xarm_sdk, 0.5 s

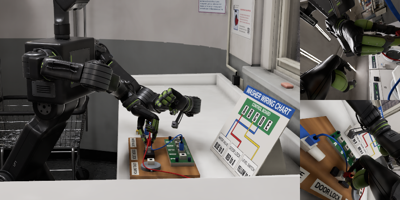R 424 -60 927, 16 -34 -93, 91 41 1, 3, tips 14 34 124, 16 58 125, 6 45 63, -10 42 56, -22 41 51. L 507 -102 1066, 29 -96 -6, 81 27 -52, 17, tips 15 -24 125, 15 -70 126, 7 -43 74, -10 -40 66, -22 -39 59. Base. Camera 1052 -1691 1478, -35 91 -22, 93 36 0
right.set_servo_cartesian([423.8, -60.1, 926.6, 179.5, 22.2, 114.1])
right.set_gripper_position(26)
right.move_thumb(13.9, 33.7, 123.9)
right.move_index(15.8, 57.8, 125.2)
right.move_middle(6.3, 45.4, 63.2)
right.move_ring(-10.3, 41.9, 56.4)
right.move_little(-21.6, 41.2, 51.2)
left.set_servo_cartesian([507.1, -102.1, 1066.0, -96.2, 58.3, -168.5])
left.set_gripper_position(153)
left.move_thumb(15.4, -24.2, 124.5)
left.move_index(15.2, -69.7, 125.5)
left.move_middle(6.6, -43.2, 74.3)
left.move_ring(-9.8, -40.5, 65.9)
left.move_little(-21.5, -39.5, 59.3)
base.move(0.0, 0.0, 0.0)

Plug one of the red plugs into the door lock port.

right.set_servo_cartesian([422.8, -61.7, 916.6, 180.1, 22.1, 114.5])
right.set_gripper_position(0)
right.move_thumb(19.1, 65.6, 109.4)
right.move_index(22.1, 26.2, 108.6)
right.move_middle(6.2, 45.4, 63.0)
right.move_ring(-10.2, 43.7, 55.5)
right.move_little(-21.2, 41.2, 51.2)
left.set_servo_cartesian([508.0, -101.9, 1065.7, -96.1, 58.2, -168.4])
left.set_gripper_position(152)
left.move_thumb(15.6, -23.6, 124.5)
left.move_index(15.2, -69.9, 125.6)
left.move_middle(6.6, -43.3, 74.5)
left.move_ring(-9.8, -40.5, 65.7)
left.move_little(-21.4, -39.4, 59.0)
base.move(0.1, 0.0, 0.0)
